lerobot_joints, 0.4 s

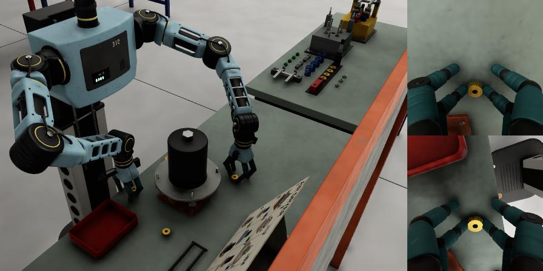R joints 82 40 -127 128 -126 60 115, 281 -122 16, 2 5 -100, -96 28 0, 46, tips 18 -31 131, 19 31 131, -19 18 131, -19 -18 131. L joints 74 29 -104 67 -92 63 34, 541 172 17, 0 -6 -100, 100 -9 0, 45, tips 19 31 131, 19 -31 131, -19 -19 131, -19 18 131. Torso joints 733. Base. Camera 971 -743 953, -43 67 -61, 83 56 3
{"right_j1.pos": 82.0, "right_j2.pos": 40.2, "right_j3.pos": -127.2, "right_j4.pos": 127.7, "right_j5.pos": -125.7, "right_j6.pos": 59.6, "right_j7.pos": 115.5, "right_grip.pos": 41, "right_thumb_x.pos": 18.1, "right_thumb_y.pos": -30.7, "right_thumb_z.pos": 131.4, "right_index_x.pos": 18.6, "right_index_y.pos": 31.1, "right_index_z.pos": 131.2, "right_middle_x.pos": -18.6, "right_middle_y.pos": 17.8, "right_middle_z.pos": 131.5, "right_ring_x.pos": -18.6, "right_ring_y.pos": -17.7, "right_ring_z.pos": 131.4, "left_j1.pos": 74.4, "left_j2.pos": 28.7, "left_j3.pos": -103.5, "left_j4.pos": 66.9, "left_j5.pos": -92.2, "left_j6.pos": 63.5, "left_j7.pos": 34.4, "left_grip.pos": 41, "left_thumb_x.pos": 18.7, "left_thumb_y.pos": 30.9, "left_thumb_z.pos": 131.2, "left_index_x.pos": 18.6, "left_index_y.pos": -30.7, "left_index_z.pos": 131.3, "left_middle_x.pos": -18.6, "left_middle_y.pos": -18.6, "left_middle_z.pos": 131.0, "left_ring_x.pos": -18.6, "left_ring_y.pos": 18.4, "left_ring_z.pos": 131.1, "t1.pos": 732.7, "forward.pos": 0.0, "left.pos": 0.0, "turn_left.pos": 0.0}

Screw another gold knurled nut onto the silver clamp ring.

{"right_j1.pos": 82.0, "right_j2.pos": 40.2, "right_j3.pos": -127.2, "right_j4.pos": 127.7, "right_j5.pos": -125.7, "right_j6.pos": 59.6, "right_j7.pos": 115.5, "right_grip.pos": 41, "right_thumb_x.pos": 18.1, "right_thumb_y.pos": -31.3, "right_thumb_z.pos": 131.1, "right_index_x.pos": 18.6, "right_index_y.pos": 31.4, "right_index_z.pos": 130.6, "right_middle_x.pos": -18.6, "right_middle_y.pos": -4.1, "right_middle_z.pos": 122.7, "right_ring_x.pos": -18.6, "right_ring_y.pos": 4.6, "right_ring_z.pos": 121.8, "left_j1.pos": 74.4, "left_j2.pos": 28.6, "left_j3.pos": -103.5, "left_j4.pos": 66.8, "left_j5.pos": -92.2, "left_j6.pos": 63.5, "left_j7.pos": 34.4, "left_grip.pos": 41, "left_thumb_x.pos": 18.7, "left_thumb_y.pos": 30.5, "left_thumb_z.pos": 131.3, "left_index_x.pos": 18.6, "left_index_y.pos": -30.9, "left_index_z.pos": 131.2, "left_middle_x.pos": -18.6, "left_middle_y.pos": 3.7, "left_middle_z.pos": 122.3, "left_ring_x.pos": -18.6, "left_ring_y.pos": -4.9, "left_ring_z.pos": 121.4, "t1.pos": 732.7, "forward.pos": 0.1, "left.pos": 0.0, "turn_left.pos": 0.0}
